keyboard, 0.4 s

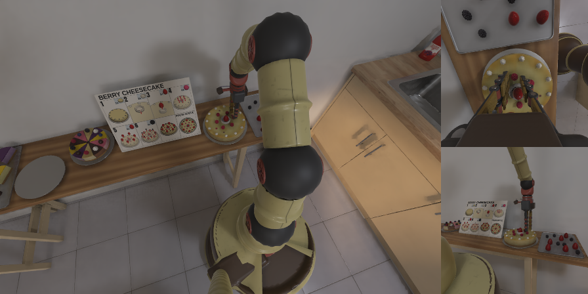R 76 769 641, 0 100 0, 19 0 -98, 27. Base. Camera 865, 0 87 49, 100 0 0

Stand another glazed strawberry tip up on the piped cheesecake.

> d26 r42 w4 q10 z13
